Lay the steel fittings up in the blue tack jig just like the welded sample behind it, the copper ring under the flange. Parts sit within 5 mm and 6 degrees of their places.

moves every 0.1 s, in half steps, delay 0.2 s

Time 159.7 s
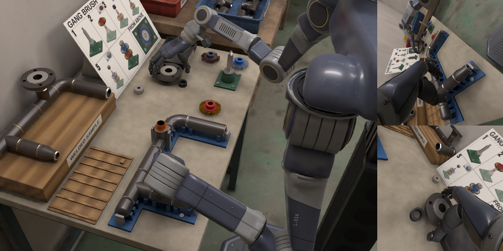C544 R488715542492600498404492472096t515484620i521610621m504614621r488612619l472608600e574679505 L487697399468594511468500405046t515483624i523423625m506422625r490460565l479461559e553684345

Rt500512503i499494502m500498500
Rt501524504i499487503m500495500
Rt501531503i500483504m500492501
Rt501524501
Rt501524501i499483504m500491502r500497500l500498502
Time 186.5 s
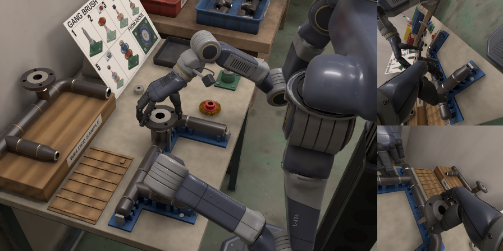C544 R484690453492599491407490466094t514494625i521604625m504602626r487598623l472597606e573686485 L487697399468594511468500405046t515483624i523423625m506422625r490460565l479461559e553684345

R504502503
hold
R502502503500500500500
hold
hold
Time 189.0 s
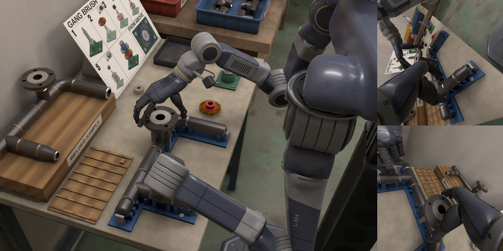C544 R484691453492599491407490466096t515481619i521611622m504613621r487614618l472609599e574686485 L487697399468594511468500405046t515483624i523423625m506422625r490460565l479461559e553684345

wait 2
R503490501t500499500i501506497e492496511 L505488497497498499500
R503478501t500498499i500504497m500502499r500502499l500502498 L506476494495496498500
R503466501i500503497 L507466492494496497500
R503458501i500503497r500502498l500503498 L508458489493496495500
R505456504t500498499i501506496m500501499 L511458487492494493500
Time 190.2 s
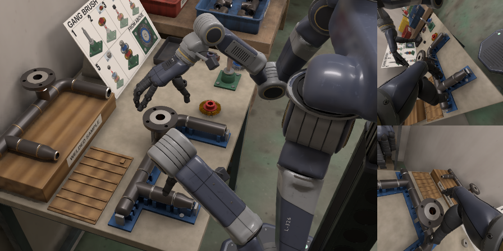C544 R486678457492599492407490466096t515478617i521614620m504616620r487616616l472613596e567683490 L493684392477597496477490403046t515483624i523423625m506422625r490460565l479461559e543677334

R541478566503500498500 L552480462483484477500e494438437
R541482566 L552482462483484477500e499436436
R540482567503500498500 L552482462481484478500e501430440
R538480568503500498500 L551482460482484480500e506424444
R537482566503500498500 L546484463485484481500e510430453
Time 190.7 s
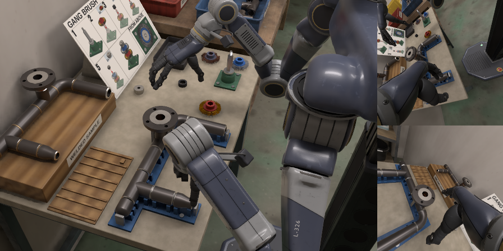C544 R496672474493600494406491466096t515478617i521614620m504616620r487616616l472613596e570683493 L508679381499597477488477403046t515483624i523423625m506422625r490460565l479461559e542662316

R540482563503500498500 L539484471487488484500e510440465
R535482558503500498500 L528488480489492488500e505452476
R528484551 L520492487493494492500e503468485
R521488538501500497500
R515492523 L503498498
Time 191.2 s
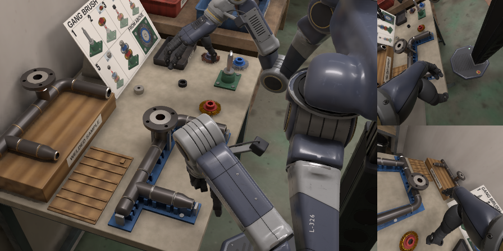C544 R506667491494600497406493465096t515478617i521614620m504616620r487616616l472613596e573682497 L518675373516593466495466406046t515483624i523423625m506422625r490460565l479461559e544644305

R509494511502500499500
hold
R503498501
hold
hold
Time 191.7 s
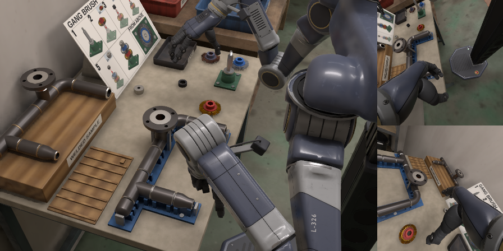C544 R508666496495600498406495465096t515478617i521614620m504616620r487616616l472613596e572681501 L519674372517593466496466406046t515483624i523423625m506422625r490460565l479461559e545643304

hold
hold
L503500501
hold
hold
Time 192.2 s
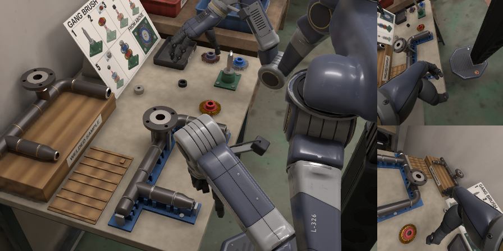C544 R508666496495600498406495465096t515478617i521614620m504616620r487616616l472613596e572681501 L519674372516593466496466406046t515483624i523423625m506422625r490460565l479461559e545643304

hold
hold
hold
hold
hold
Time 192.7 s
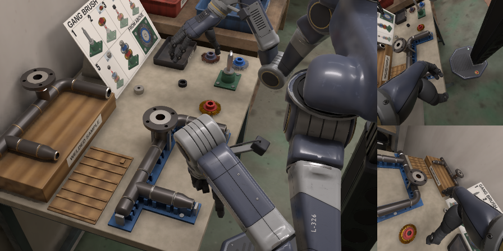C544 R508666496495600498406495465096t515478617i521614620m504616620r487616616l472613596e572681501 L519675372516593466496466406046t515483624i523423625m506422625r490460565l479461559e545643304

done
